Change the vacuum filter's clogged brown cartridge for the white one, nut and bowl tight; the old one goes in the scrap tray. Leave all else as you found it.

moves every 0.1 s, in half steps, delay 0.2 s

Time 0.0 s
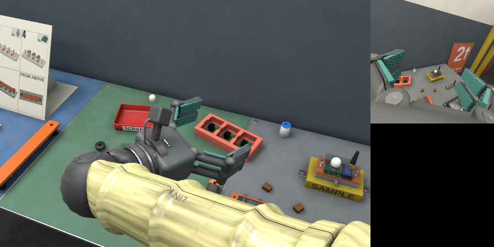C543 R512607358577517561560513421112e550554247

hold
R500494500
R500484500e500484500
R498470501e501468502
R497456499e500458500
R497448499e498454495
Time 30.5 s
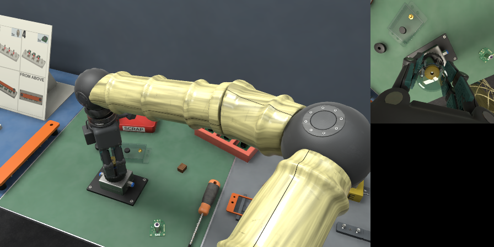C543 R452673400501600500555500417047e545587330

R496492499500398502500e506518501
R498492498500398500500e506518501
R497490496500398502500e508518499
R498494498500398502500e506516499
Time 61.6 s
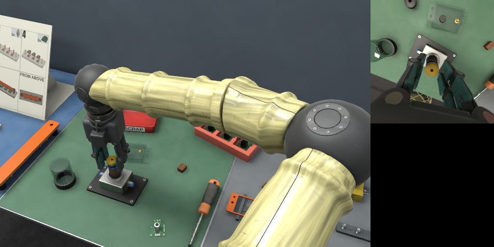C543 R452670399500600501593501464037e544582329

R500500500500602500500e490478497
R500498500500604500500
R500498500500604500500e488476498
R498498500500602500500
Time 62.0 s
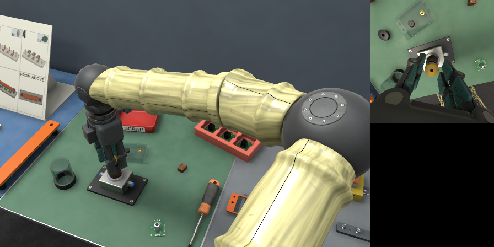C543 R452671399500600500541501409037e542577328

R498500500500602500500e486474498
R500498500498602500500
R500500500498602500500e484472498
R500500500500604500500
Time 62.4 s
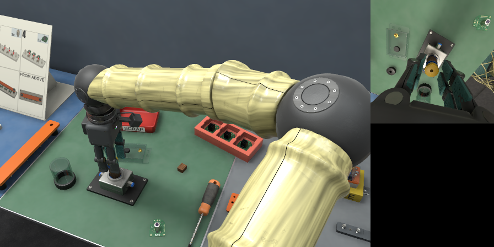C543 R452670399500600501465500406037e539571328

R500500498500608500500e479468497
R500498498500608500500
R498500500500606500500e475466496
R498498500500606500500
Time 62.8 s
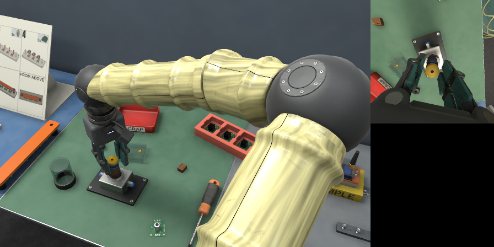C543 R452670399500600500408500460037e534564327

R500498500498606500500e471462494
R500498500500608502500
R500500500500608500500e463458493
R498500498498608500500
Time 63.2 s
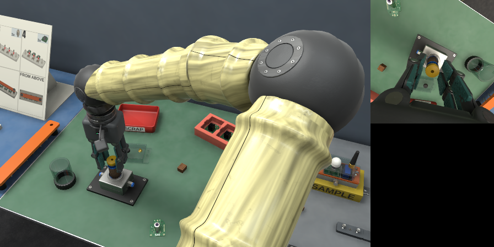C543 R452670399500600500408500539037e527555326

R498498500500610500500e455456494
R500498500500612500500
R500500500500616500500e440452493
R500498500500580500463
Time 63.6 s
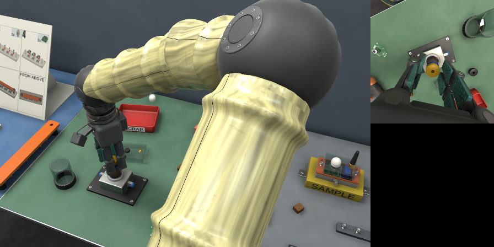C543 R452670399500600500467500594037e517545324

R500498500500488500500
R502498500500414500500e549538505
R502500498500388500500
R502500498500384500500e560552507
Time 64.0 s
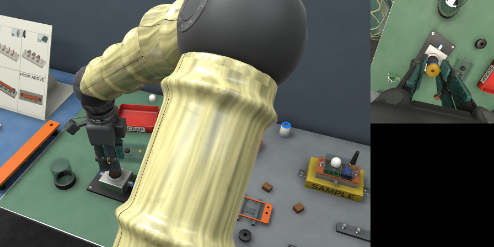C543 R452670399500600500492500600024e516545324

R500500498500386500500e556552508
R500498498500390500500e548548507
R500498498500392500500e541546506
R500498498500392500500
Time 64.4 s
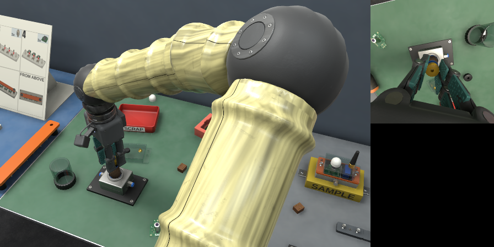C543 R452670399500600500419500559024e527555326

R500498498500392500500e533542505
R500498498502392500500
R500496498502392500500e529538504
R500496498502392500500
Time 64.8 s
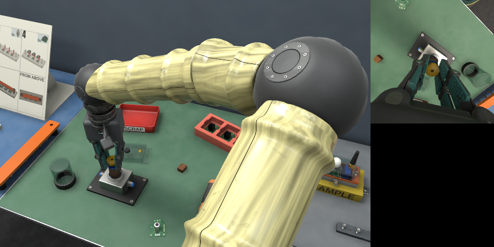C543 R452670399500600500402500482024e534563327

R500496498500392500500e525536502
R500496498502394500500
R500496498502396500500e520532501
R500494498502398500500
